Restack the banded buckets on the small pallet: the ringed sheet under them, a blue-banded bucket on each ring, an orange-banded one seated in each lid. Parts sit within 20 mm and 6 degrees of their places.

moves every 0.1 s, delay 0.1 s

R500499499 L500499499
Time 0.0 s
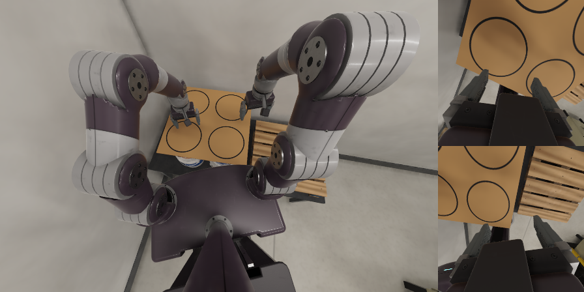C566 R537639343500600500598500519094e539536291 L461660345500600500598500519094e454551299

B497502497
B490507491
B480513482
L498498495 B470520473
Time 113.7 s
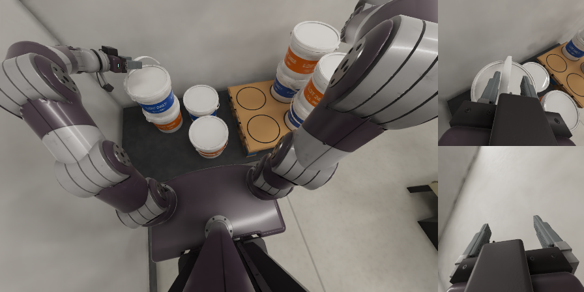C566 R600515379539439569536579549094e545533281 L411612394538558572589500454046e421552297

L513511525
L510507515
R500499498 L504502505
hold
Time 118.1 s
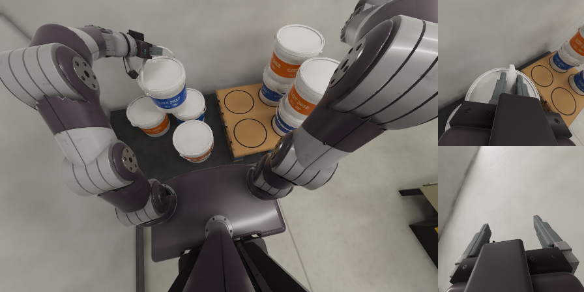C566 R600515379539439569536579549094e545533281 L436604401538557573589500454021e434548297

B510432499
L501498498 B511430499
B511430499
B510433499
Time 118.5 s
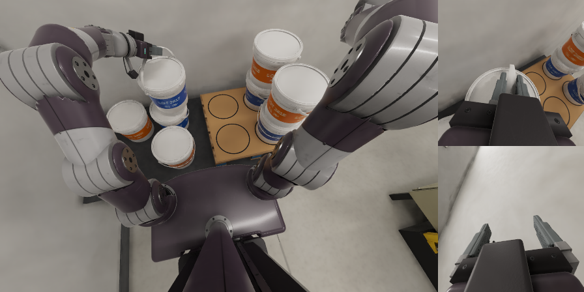C566 R600515379539439569536579549094e545533280 L436604401538557573589500454021e434548297

B509437500
B509442500
B508449500
B506457499
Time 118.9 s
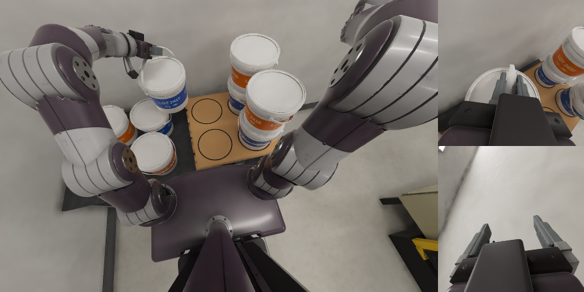C566 R600515379539440569536579549094e544533280 L436604401538558573589500454021e433548297

B505465499
B504474500
B503484500
hold
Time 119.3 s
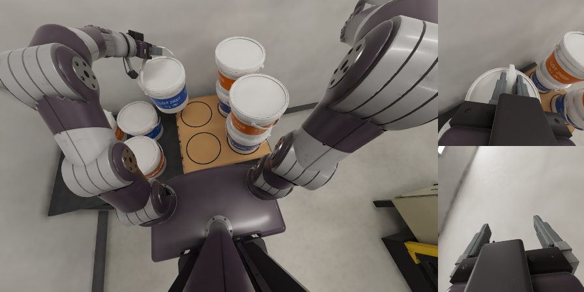C566 R599515379539439569536579549094e544533280 L436604401538557573589500454021e433548296

hold
hold
hold
hold
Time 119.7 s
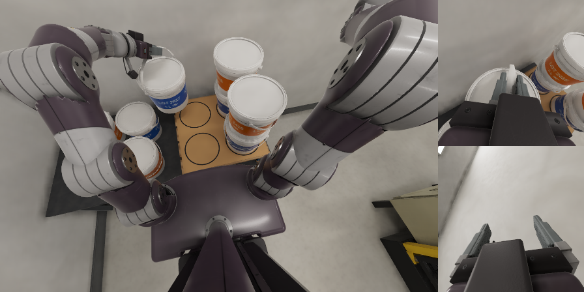C566 R600515379539439569536579549094e545533280 L436604401538557573589500454021e434548297

hold
hold
L501500498
L508506498500501500500
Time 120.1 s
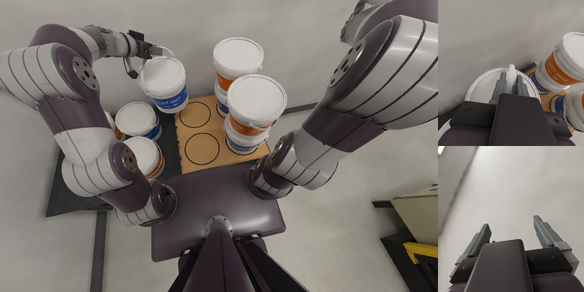C566 R600515379539439569536579549094e544533280 L436604401538557573589500454021e434548297

L517512498
L527519497500502500500
L534524496500503500500
L538528495499503500500
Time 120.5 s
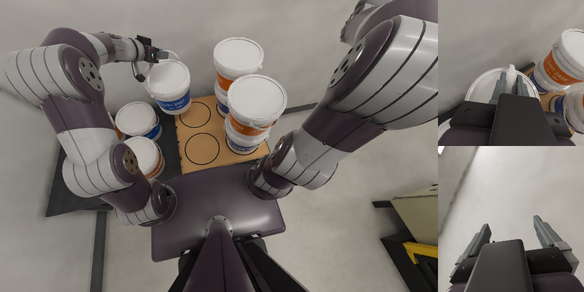C566 R600515379539439569536579549094e545533280 L443609401539557572588500452021e436549297

L537527495499503500500
L533525496499503500500
L528522497
L521518496500502500500
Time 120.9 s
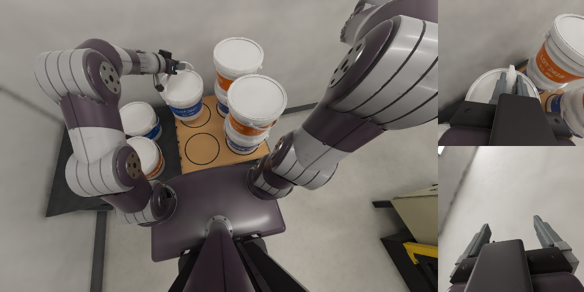C566 R600515379539439569536579549094e544533280 L458621400542557570586500449021e441552300

L514514496
L506508497
hold
hold
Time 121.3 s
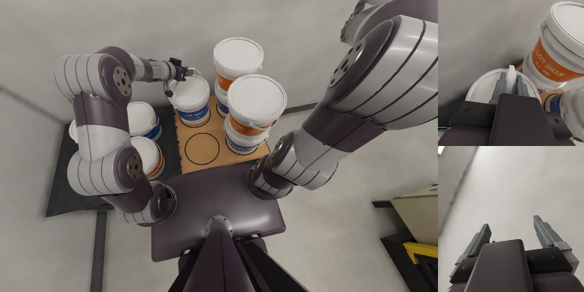C566 R600515379539439569536579549094e544533280 L465628399543557570585500447021e444555302

hold
hold
hold
hold
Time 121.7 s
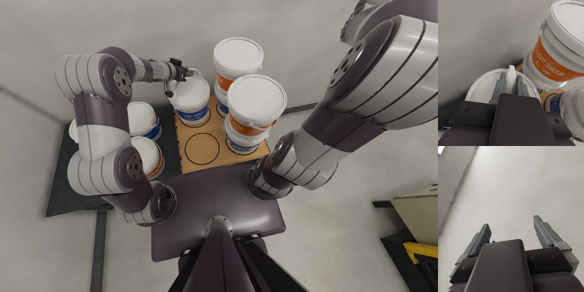C566 R600515379539439569536579549094e544533280 L465628399543557569585500447021e444555302

L501503502
L501507505
L501509505
L500509503
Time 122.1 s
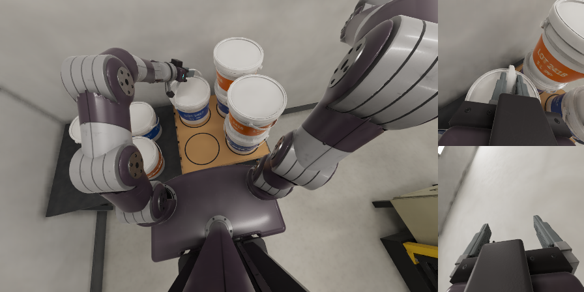C566 R600515379539439569536579549094e544533280 L465630401543557570585500447021e444556304

L499508500
L499506499
L499506499
L500506498
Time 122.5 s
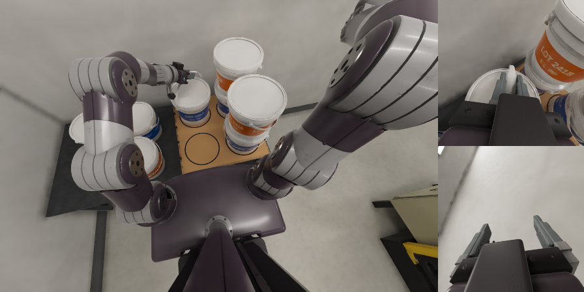C566 R600515379539439569536579549094e544533280 L465634402543557570585500447021e444559306

L499505496
L498503495
L498502496
hold
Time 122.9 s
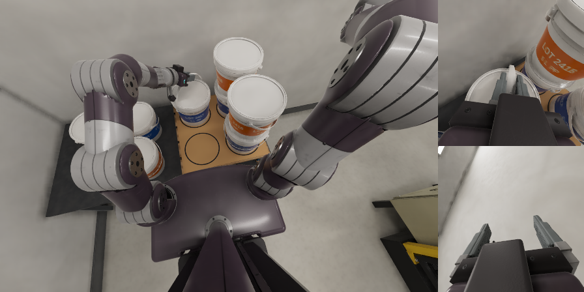C566 R600515379539439569536579549094e544533280 L465636401543557570585500447021e443560306

hold
L500501499500501500525
hold
L500501499500500500500
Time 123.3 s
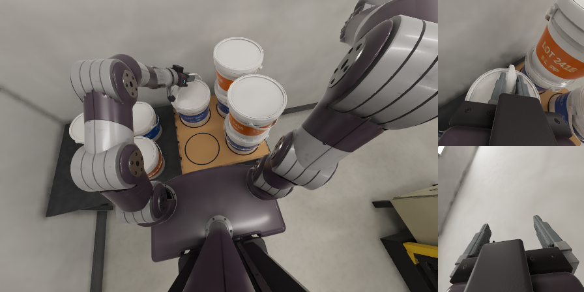C566 R600515379539439569536579549094e544533280 L465637401544557569585500447039e443560306

hold
L498498500
L490498505
L482497510
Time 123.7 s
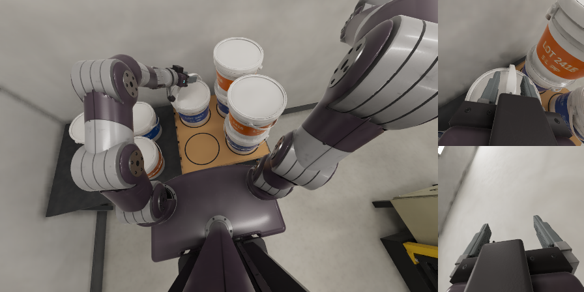C566 R600515379539439569536579549094e544533280 L464637401544557569585500447046e443560307

L477496513
L475493513
L479485510
L485476507
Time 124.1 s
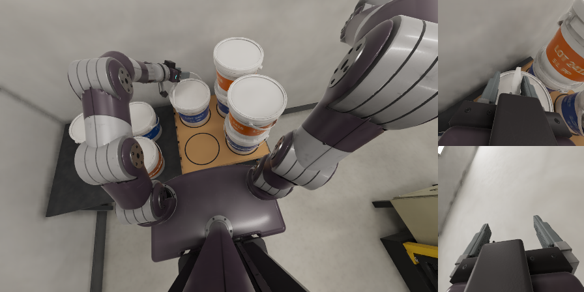C566 R600515379539439569536579549094e545533280 L455635407544557569584500447046e439562310

L490472505
L494475503
L496484501
hold
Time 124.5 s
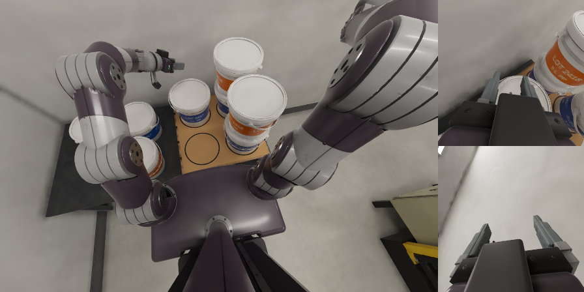C566 R600515379539439569536579549094e544533280 L451624409544557569585500447046e437559309

hold
hold
L491502486500505501500
L480506472501510503500
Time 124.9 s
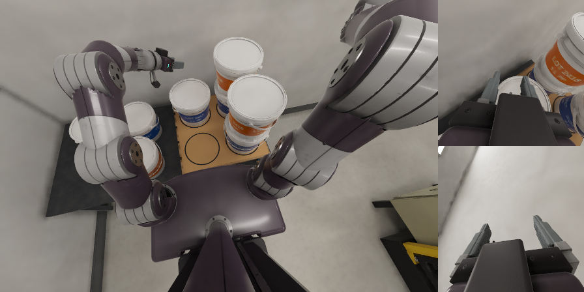C566 R600515379539439569536579549094e544533280 L451624408544557569584500446046e437558308

L473508461502514503500
L472509456503515503507
L471508453505516503500
L472508453507516503509
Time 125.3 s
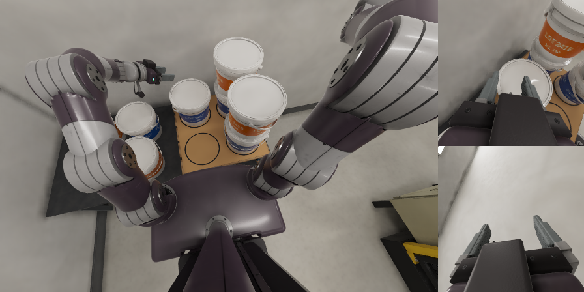C566 R600515379539439569536579549094e545533280 L440628392554557562572506431053e430556303

L473509453508515504500
L474510452509514504506
L475512453510512504500
L474514453512511504504
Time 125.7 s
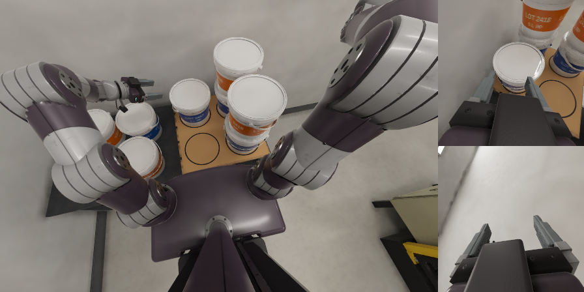C566 R600515379539439569536579549094e545533280 L428632373563553557556520420066e421556296

L475515452513511505500
L477515452514510505506
L479515452514509506500
L480516452515507506505
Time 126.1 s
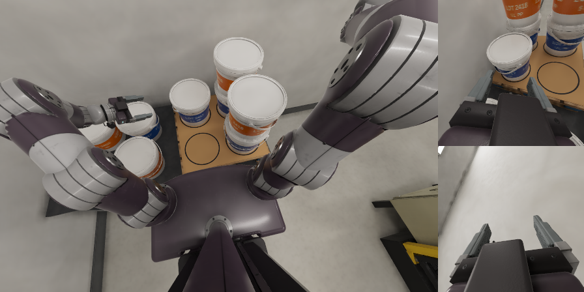C566 R600515379539439569536579549094e545533280 L418638353568546558542540419076e412559289

L481515453515506505500
L481515451516506505506
Re500500501 L482515449516505505500e478519473
L484514449516503505507
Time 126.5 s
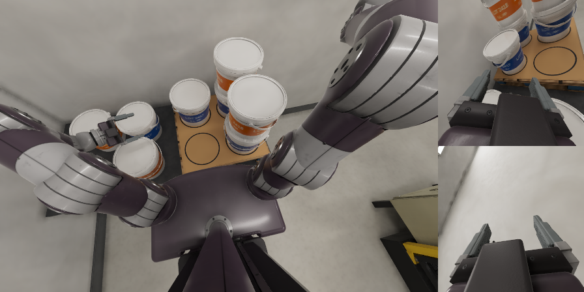C566 R600515379539439569536579549094e545533281 L409645333569538562532561427087e402564280

L486512448517502504500
L487511449518501504500
L489512449518500503500
L491513450519498503500
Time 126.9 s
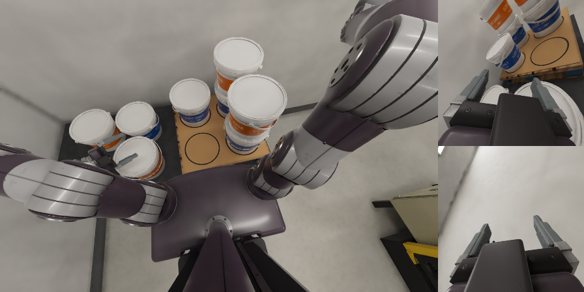C566 R600515379539439569536579549094e545533281 L403650311568525569527579445094e393572267

L493515452519497504500
L493516455518496504500
L494520458517495505500
L495525461517494506500
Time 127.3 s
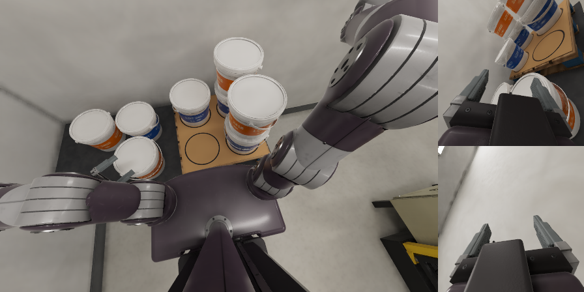C566 R600515379539439569536579549094e545533281 L399656292563508577525592470094e386585250

L497530466516493507500
L499534472515492508500
L501539477514491509500
L502542482513491510500
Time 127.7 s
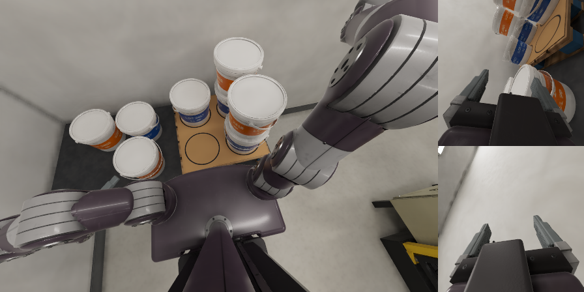C566 R600515379539439569536579549094e545533281 L397670278553495584517598495094e383604235

L505547486511490511500
L508548489510489512500
L509544493509490511500
L510537497507492510500
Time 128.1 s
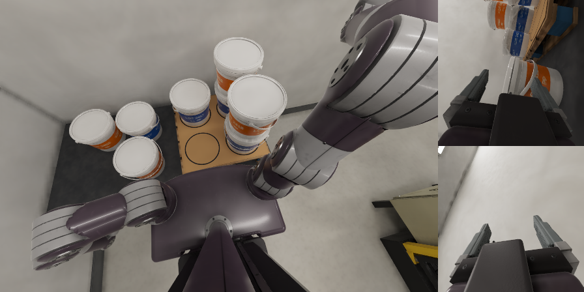C566 R600515379539439569536579549094e545533281 L399689272542487590501599513094e387627226

L507522500503495506500
hold
hold
L500500500500500501500
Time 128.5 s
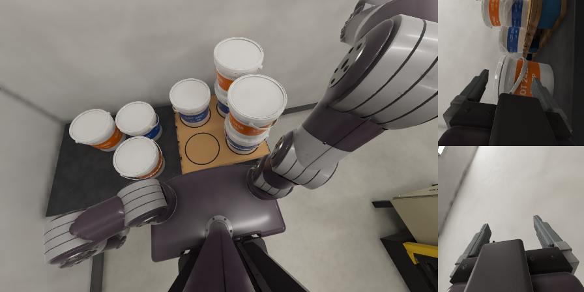C566 R600515379539439569536579549094e545533281 L401697271538486592493598518094e391638224

hold
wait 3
L501499501
hold
L501500501
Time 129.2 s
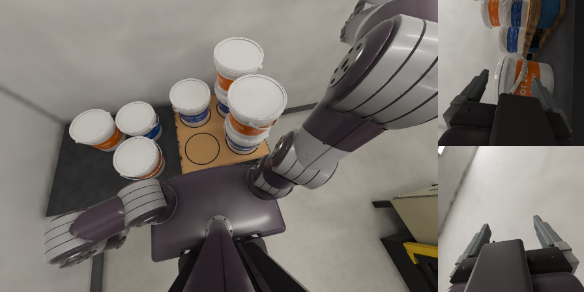C566 R600515379539439569536579549094e545533281 L401697271538486592493598518094e391638224

hold
hold
hold
L503497514
L505496527
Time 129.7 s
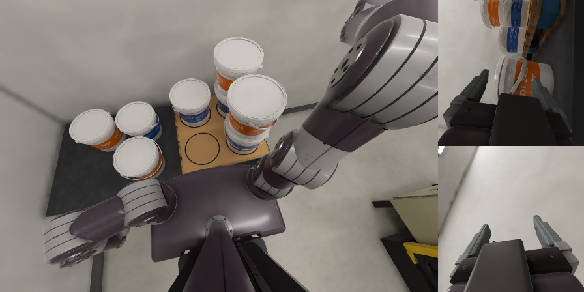C566 R600515379539439569536579549094e545533281 L401697272538486592493598518094e391638224

L506496532499501500500
L505497528
L503497521
L500498514
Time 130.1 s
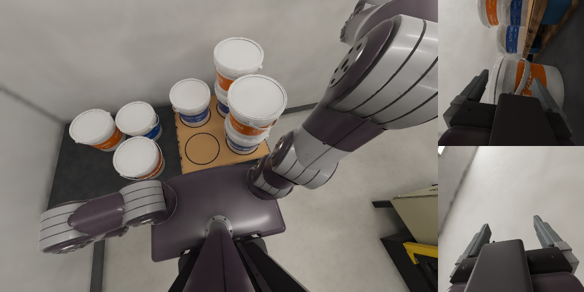C566 R600515379539439569536579549094e545533281 L404695284539487591493598517094e388636232

L499499509
L499498507
L502492505498500499500
L505486503496500498500
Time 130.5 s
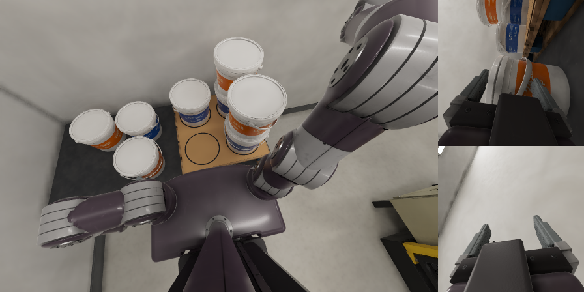C566 R600515379539439569536579549094e545533281 L403695288539487591493598517094e387635236

L509485504495500498500
L511485506494500498500
L513485508493500498500
L514485508492500497500
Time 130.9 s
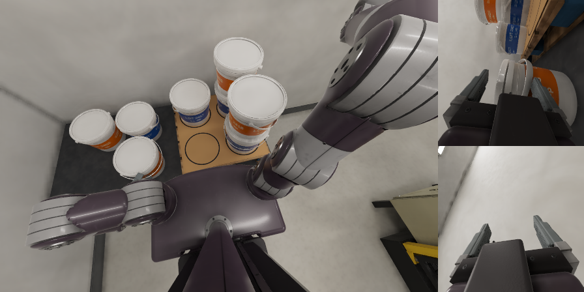C566 R600515379539439569536579549094e545533281 L407688291538494592496600508094e386626237

L513484507491500495500
L511483507491500493500
L509481508491501491500
L506480508491501489500
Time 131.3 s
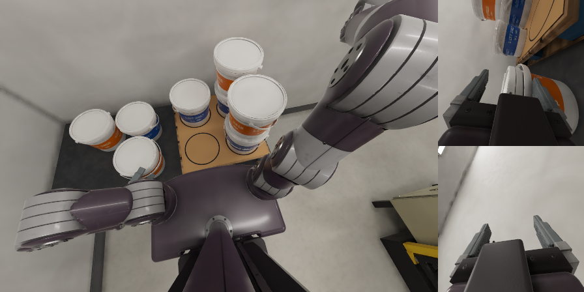C566 R600515379539439569536579549094e545533281 L412682294537503593504600495094e387613238

L501478506490500487500
L497477503490500486500
L493477504491500484500
L491479506492499483500
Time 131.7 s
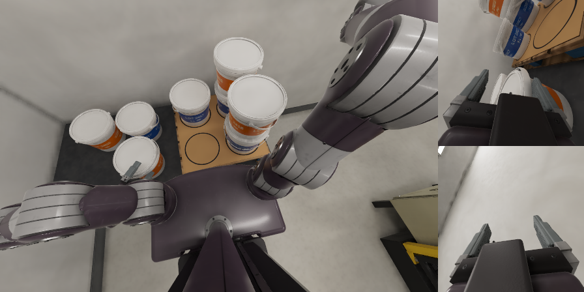C566 R600515379539439569536579549094e545533281 L412673296539510592523595480094e387600241

L489481507492497484500
L488483507492495484500
L488486508490495485500
L487488508489494486493
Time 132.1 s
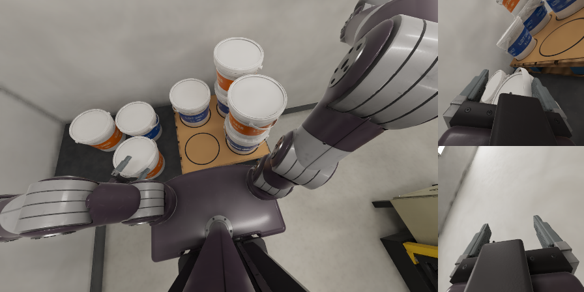C566 R600515379539439569536579549094e545533281 L407665299537513592547583470094e387590245

L488490508488494488500
L487491507487495488484
L488493507486496488500
L488494507486495488493
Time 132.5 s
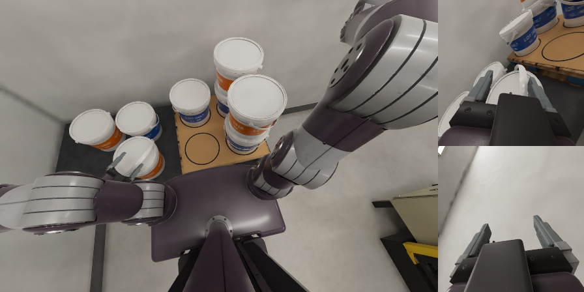C566 R600515379539439569536579549094e545533281 L402661303533524591564566460076e389581249

L489494508486495488500
L489495508485496488489
L488496507485497489500
L487497507485497489488
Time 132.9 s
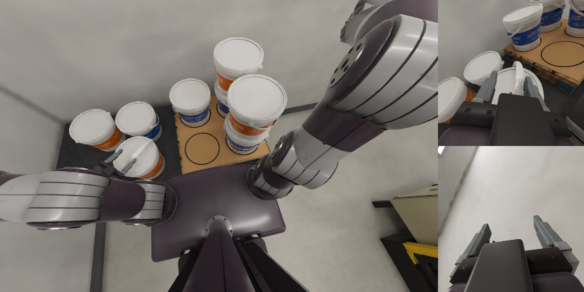C566 R600515379539439569536579549094e545533281 L397659306533538586576543452058e392571254

L486497508486498489500
L486497510485498489500
L484499510485498489500
L484499510485499489500
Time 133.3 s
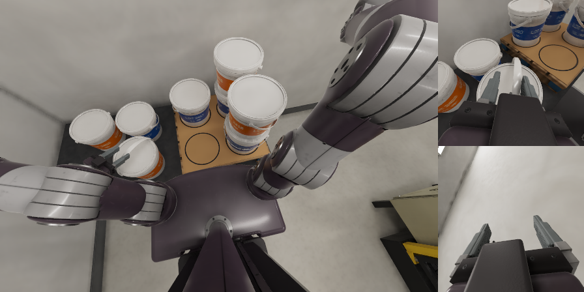C566 R600515379539439569536579549094e545533281 L391658310538550578583518448046e393566260

L490500507488499491500
L499501505492499494500
L510502509496500497500
L517503516
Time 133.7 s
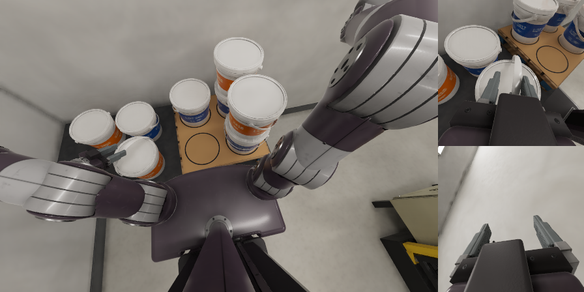C566 R600515379539439569536579549094e545533281 L388659313543557570585500447046e393564265

L519507522
L516510524
L510508515
hold
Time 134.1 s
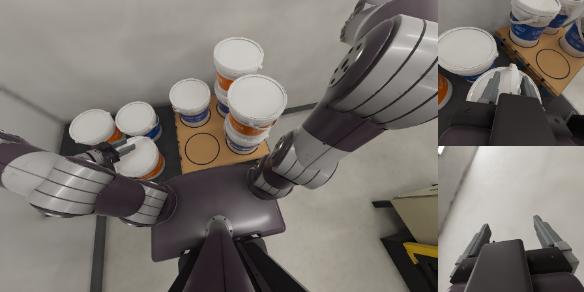C566 R600515379539439569536579549094e545533281 L395663322544557569584499446046e394565272

hold
L501499499500500500460
L501500500500500500460
L500500500500500500460
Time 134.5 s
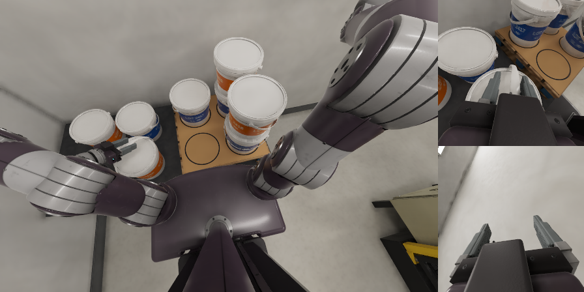C566 R600515379539439569536579549094e545533281 L395663323544557569585500447028e394566273

L500499500500500500479
hold
hold
L501491499
L503481499
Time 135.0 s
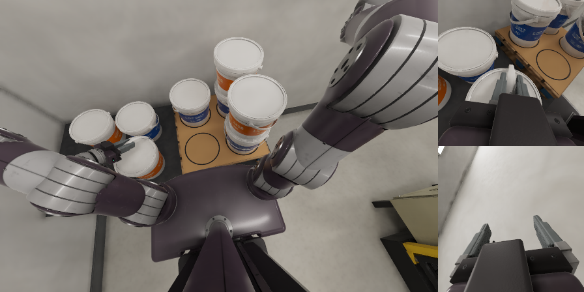C566 R600515379539439569536579549094e545533281 L395663323544557569585499447021e394566273

L507470497
L512463496501500500500
L517458497
L520456498
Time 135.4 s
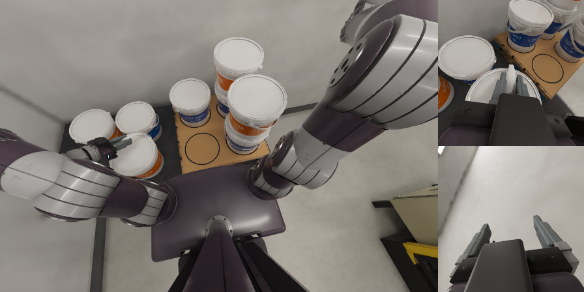C566 R600515379539439569536579549094e545533281 L399650322543558570585500447021e402557270

L521453499
L521452500
L520453502
L520454505
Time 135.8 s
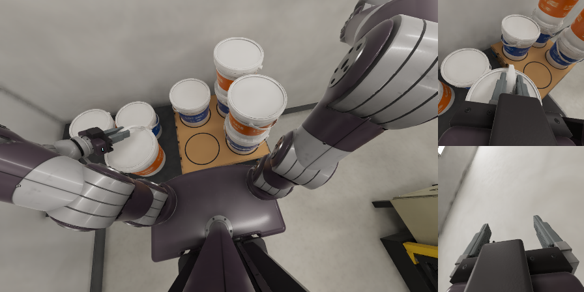C566 R600515379539439569536579549094e545533281 L407631321543558569585500448021e418544266

L520455510
Re500501500 L521456513e534483489
L521456515e532485489
L520456518e529490488
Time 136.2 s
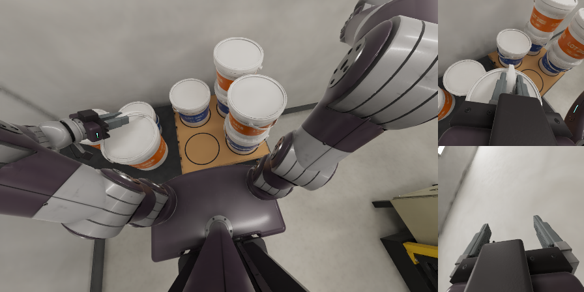C566 R600515379539439569536579549094e545533281 L416612326543558569585500447021e435536260

Re500500500 L519457520e523492489
L519459523
L519462527
L519463531
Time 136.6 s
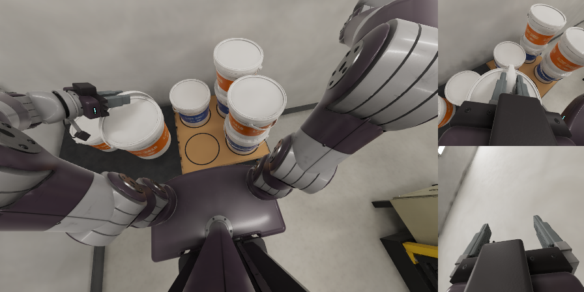C566 R600515379539439569536579549094e545534281 L424596335543558569585500447021e445533255

L519466533
L519469535
L519473536
L519476539
